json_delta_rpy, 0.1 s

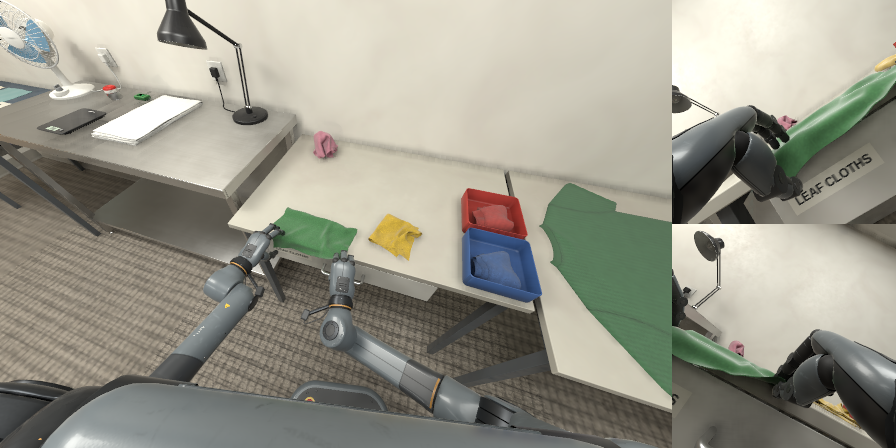R 498 38 812, 85 6 -52, 52 -10 85, 0, tips 16 36 125, 24 52 125, 6 50 125, -13 40 64. L 548 252 793, 67 -24 -70, -68 18 -71, 54, tips 17 -11 123, 27 -82 125, 6 -82 124, -13 -40 67. Base. Head 6 50. Camera 127 8 1422, 64 7 -77, 10 -99 0

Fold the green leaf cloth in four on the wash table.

{"right": {"ring": {"ring_x": 0.0, "ring_y": 0.0, "ring_z": -1.1}}, "left": {"position": {"x": 0.0, "y": 0.1, "z": -0.9}, "grip": 0.57}}
